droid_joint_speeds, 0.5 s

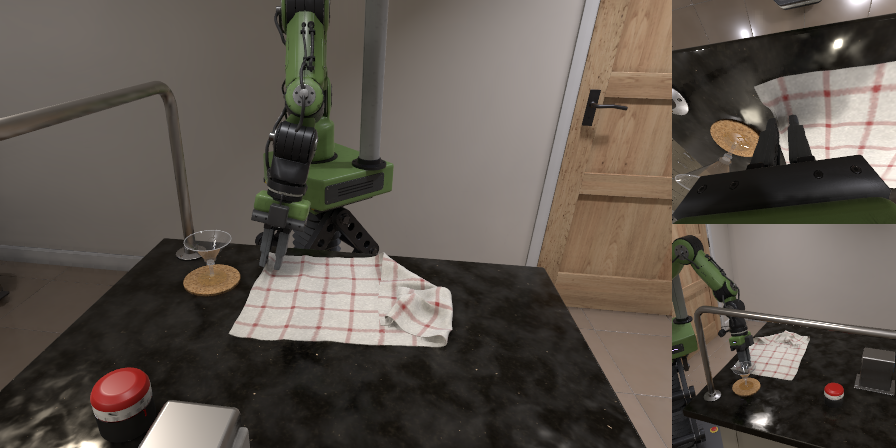R joints -55 47 0 105 13 17 1, 334 331 924, 28 2 -96, -72 66 -20, 16. Torso joints 278. Camera 683 976 1340, -55 -72 -42, -79 61 1

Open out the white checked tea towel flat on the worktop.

[-0.01, -0.07, 0.00, 0.01, 0.01, 0.06, -0.01, 0.70, 0.000]
